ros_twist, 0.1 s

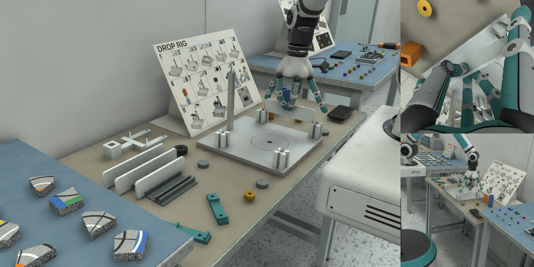R 445 -314 99, 2 6 -100, 1 100 6, 2, tips 0 -8 146, 98 -32 142, 6 8 148, -5 8 147, -89 -29 145. Base. Camera 36 642 471, 56 -71 -42, -79 -62 0

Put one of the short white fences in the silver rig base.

twist: {linear: {x: -0.003, y: -0.001, z: -0.020}, angular: {x: 0.00, y: 0.00, z: 0.00}}
gripper: {position: 0.010}
thumb: {thumb_x: 0.000, thumb_y: 0.000, thumb_z: 0.000}
index: {index_x: 0.000, index_y: 0.000, index_z: 0.000}
middle: {middle_x: 0.000, middle_y: 0.000, middle_z: 0.000}
ring: {ring_x: 0.000, ring_y: 0.000, ring_z: 0.000}
little: {little_x: 0.000, little_y: 0.000, little_z: 0.000}
cmd_vel: {linear: {x: 0.000, y: 0.000}, angular: {z: 0.00}}
